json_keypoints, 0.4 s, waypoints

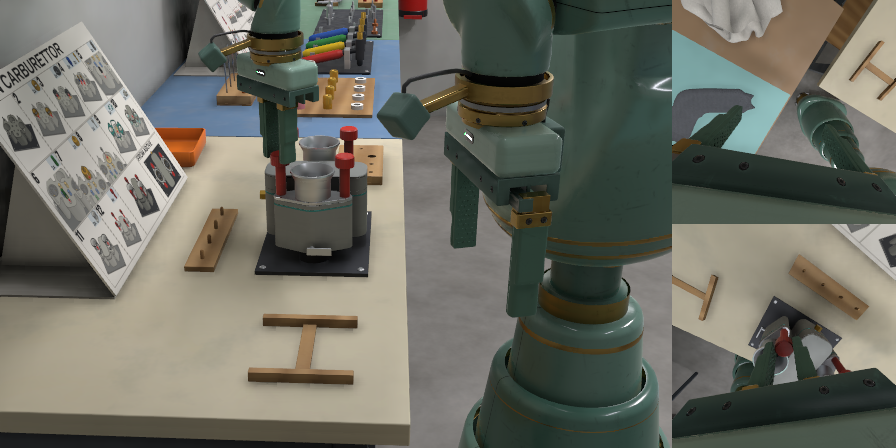R 424 -63 158, 0 0 -100, 47 -88 0, 24. L 336 430 222, 0 0 -100, 0 -100 0, 110. Base. Camera 590 1008 529, -20 -89 -40, -98 22 -1
{"right": {"points": [424.2, -62.4, 278.0, 413.6, -42.9, 158.1, 434.3, -82.1, 158.0]}, "left": {"points": [335.7, 430.3, 341.7, 335.5, 365.3, 221.7, 335.5, 495.3, 221.6]}, "base": [0.0, 0.0, 0.000]}

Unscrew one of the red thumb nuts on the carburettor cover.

{"right": {"points": [424.8, -62.1, 283.4, 414.6, -43.5, 163.4, 434.3, -81.0, 163.4]}, "left": {"points": [335.3, 430.5, 341.7, 335.2, 365.4, 221.7, 335.3, 495.4, 221.6]}}
